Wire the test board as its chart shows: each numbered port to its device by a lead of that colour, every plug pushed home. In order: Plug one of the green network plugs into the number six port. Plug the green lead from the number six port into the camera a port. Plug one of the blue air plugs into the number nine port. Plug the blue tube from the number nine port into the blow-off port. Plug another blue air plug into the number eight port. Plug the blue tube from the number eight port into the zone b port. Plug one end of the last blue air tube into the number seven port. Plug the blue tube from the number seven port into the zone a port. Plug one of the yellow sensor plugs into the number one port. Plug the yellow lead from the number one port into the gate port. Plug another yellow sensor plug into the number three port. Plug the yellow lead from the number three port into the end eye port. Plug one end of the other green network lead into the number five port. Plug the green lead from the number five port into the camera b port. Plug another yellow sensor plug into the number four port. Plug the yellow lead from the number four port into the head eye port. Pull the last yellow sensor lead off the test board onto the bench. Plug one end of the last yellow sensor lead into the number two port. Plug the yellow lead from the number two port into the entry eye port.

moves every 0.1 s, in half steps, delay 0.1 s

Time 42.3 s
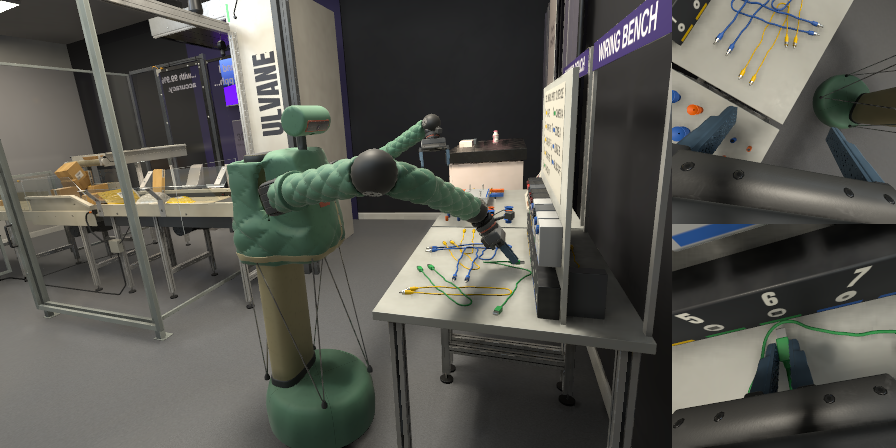C514 R639620551554580476459500409014e519527489 L612553709496591458400500510110e548551828

hold
R509500495
R517500490
R521500488
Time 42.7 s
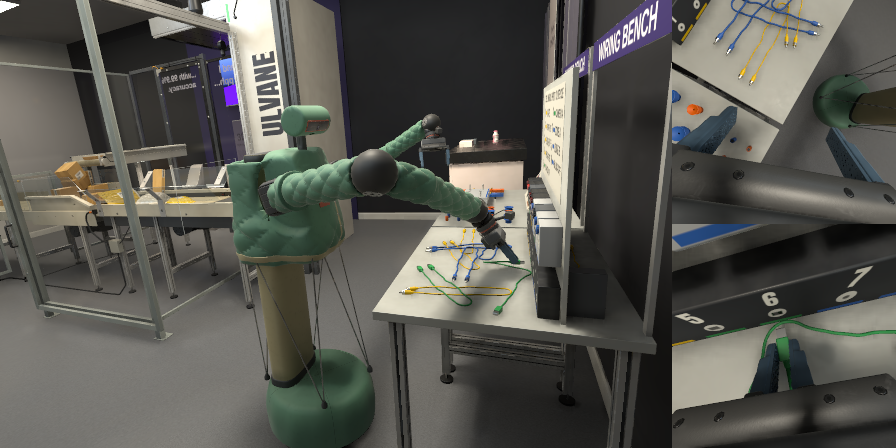C514 R640620551554580476460500409014e520527490 L612553709496591458400500510110e548551828

R517498490
R512498493
R509496495
R510496494
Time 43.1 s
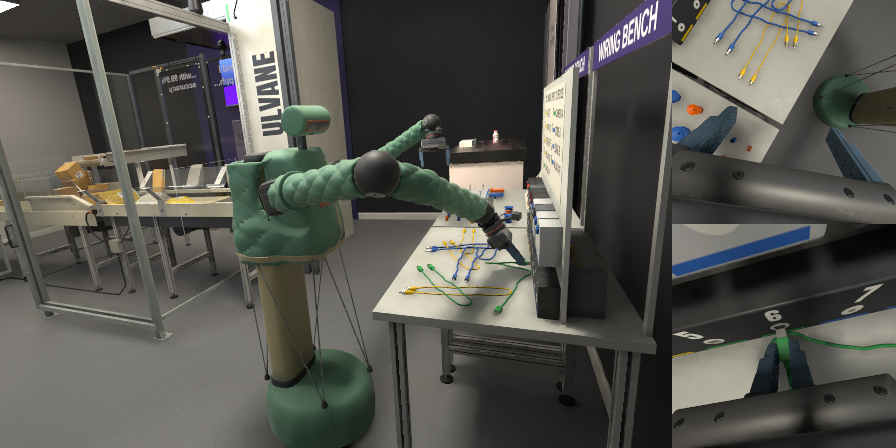C514 R644621549554580476459500409014e521528490 L612553709496591458400500510110e548551828

R514496492
R516498491499498498500
R514500492
R516500491500500496500
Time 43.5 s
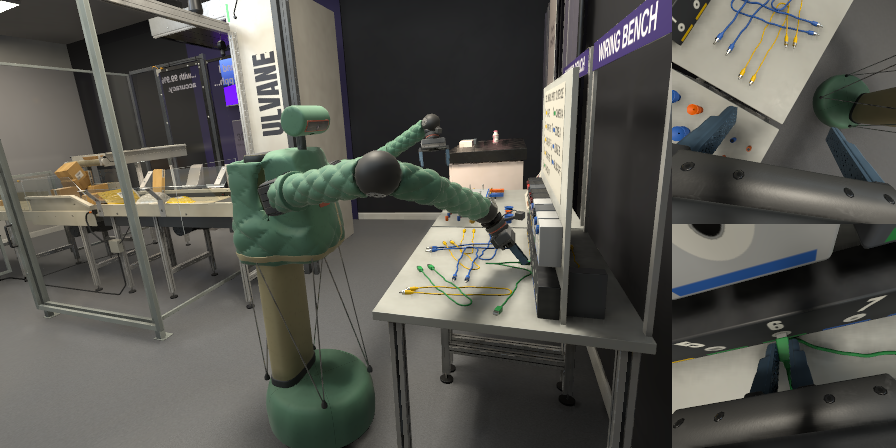C514 R646620549554580476460499408014e522528491 L612553709496591458400500510110e548551828

R517500490
R511500491
R509500492498500497500
R504500495498500497500
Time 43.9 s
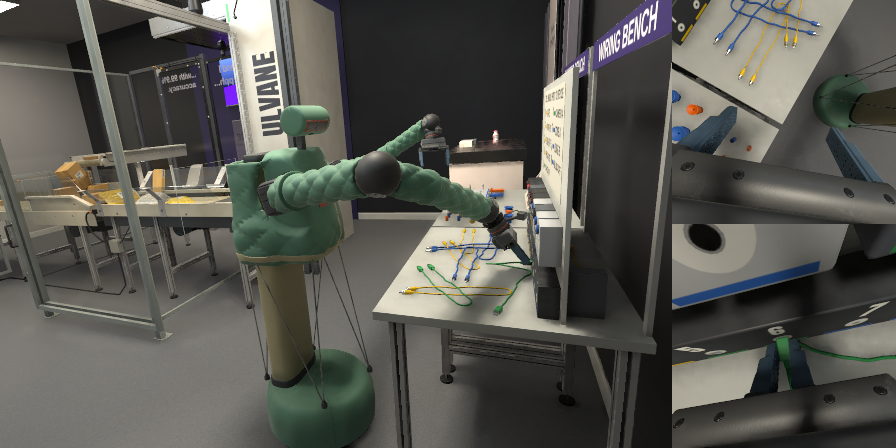C514 R647620548555580476460500408014e522529491 L612553709496591458400500510110e548551828

R499498498499500498500
R497498499
hold
hold
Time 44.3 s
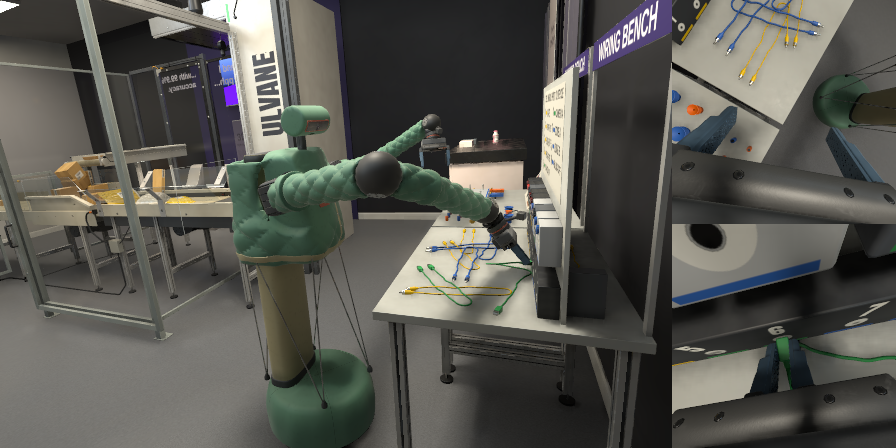C514 R647620548555580476460500408014e522529491 L613553709496591458400500510110e548551828

R497498499500500500510
hold
hold
hold
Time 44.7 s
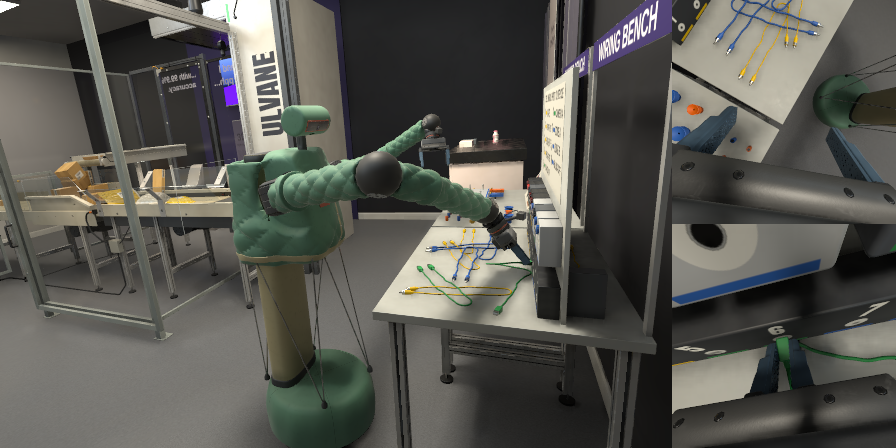C514 R647620548555580476460499408020e522528491 L612553709496591458400500510110e548551828

R495494499
R484480500
R469464502500502500500
R452454493500516500500
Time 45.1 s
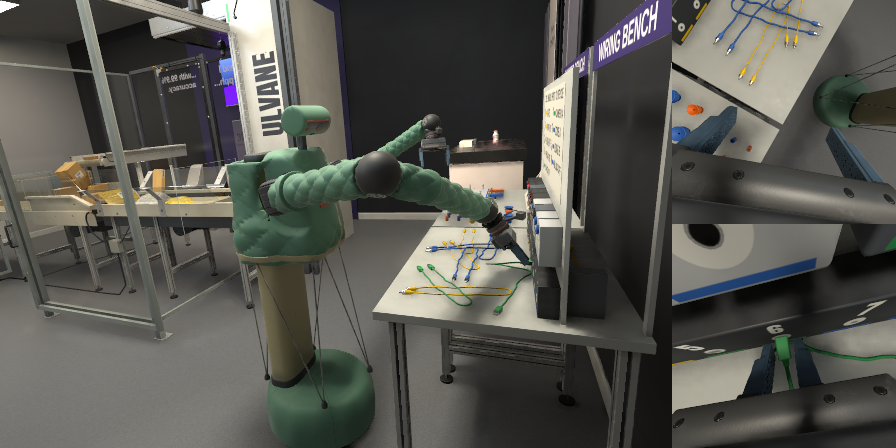C514 R646619548555580476460499408024e521528490 L613553709496591458400500510110e548551828

R440456477500532500500e486474496
R433460460500546500500e487474498
R432466447501554502500
R432476438501558502500
